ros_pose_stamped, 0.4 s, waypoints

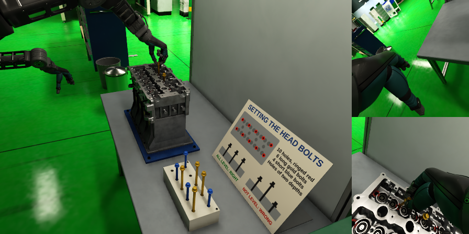R 669 -512 333, 1 -1 -100, 64 -77 1, 4, tips 15 36 125, 24 54 126, 7 56 126, -10 43 55. L 576 -4 163, 0 0 -100, -100 0 0, 96, tips 15 12 123, 21 -106 124, 4 -106 125, -13 -107 122. Camera -445 -968 782, 80 26 -54, 31 -95 0
right_pose: {position: {x: 0.6688, y: -0.5117, z: 0.3334}, orientation: {x: 0.940, y: 0.341, z: 0.004, w: 0.006}}
right_gripper: {position: 0.0042}
right_thumb: {thumb_x: 0.0148, thumb_y: 0.0359, thumb_z: 0.1246}
right_index: {index_x: 0.0239, index_y: 0.0539, index_z: 0.1259}
right_middle: {middle_x: 0.0065, middle_y: 0.0563, middle_z: 0.1258}
right_ring: {ring_x: -0.0101, ring_y: 0.0434, ring_z: 0.0553}
left_pose: {position: {x: 0.5758, y: -0.0041, z: 0.1632}, orientation: {x: 0.707, y: -0.707, z: 0.000, w: 0.000}}
left_gripper: {position: 0.0960}
left_thumb: {thumb_x: 0.0150, thumb_y: 0.0120, thumb_z: 0.1231}
left_index: {index_x: 0.0211, index_y: -0.1056, index_z: 0.1242}
left_middle: {middle_x: 0.0040, middle_y: -0.1062, middle_z: 0.1253}
left_ring: {ring_x: -0.0126, ring_y: -0.1069, ring_z: 0.1215}

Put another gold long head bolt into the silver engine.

right_pose: {position: {x: 0.6688, y: -0.5125, z: 0.3156}, orientation: {x: 0.940, y: 0.341, z: 0.004, w: 0.006}}
right_gripper: {position: 0.0000}
right_thumb: {thumb_x: 0.0166, thumb_y: 0.0503, thumb_z: 0.1198}
right_index: {index_x: 0.0219, index_y: 0.0464, index_z: 0.1228}
right_middle: {middle_x: 0.0052, middle_y: 0.0445, middle_z: 0.1191}
right_ring: {ring_x: -0.0101, ring_y: 0.0434, ring_z: 0.0552}
left_pose: {position: {x: 0.5757, y: -0.0045, z: 0.1626}, orientation: {x: 0.707, y: -0.707, z: 0.000, w: 0.000}}
